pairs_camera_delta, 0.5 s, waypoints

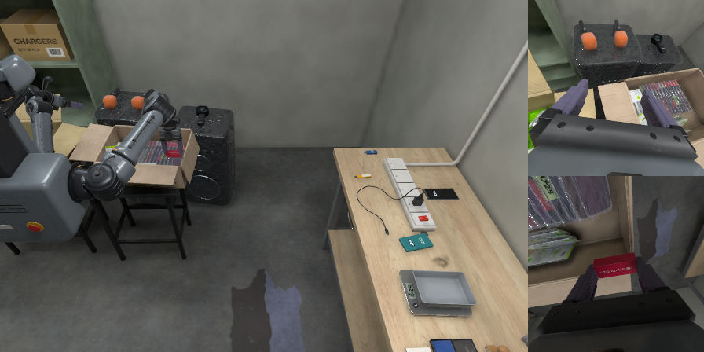R -456 -123 1640, 1 87 49, 100 1 -3, 68. L -960 -362 1627, 28 -4 96, 92 29 -26, 94. Base. Camera 2021, 3 -71 -71

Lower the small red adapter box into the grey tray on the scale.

R: position x=+196 y=-12 z=-26 rotation rx=+25.3 ry=+6.1 rz=-14.9 grip=-6 | L: position x=+1 y=+1 z=+0 rotation rx=-0.1 ry=+0.0 rz=+0.0
